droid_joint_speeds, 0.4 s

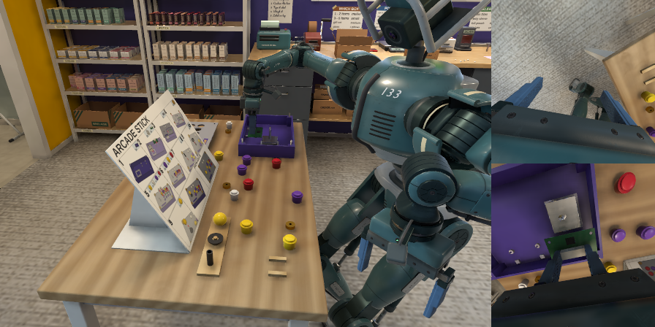R joints 119 84 -117 124 -87 89 -121, 345 -359 89, 1 1 -100, 34 94 1, 43. L joints 128 96 -116 125 -87 102 -125, 308 409 119, 0 0 -100, 42 -91 0, 110. Torso joints 326. Base. Camera 646 730 572, -21 -85 -49, -97 25 0

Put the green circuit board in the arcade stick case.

[0.05, 0.56, 0.09, -0.32, -0.19, 0.26, -0.82, 0.70, 0.00, 0.00, 0.00, 0.00, 0.00, 0.00, 0.00, 0.00, 0.001, 0.000, 0.000, 0.000]
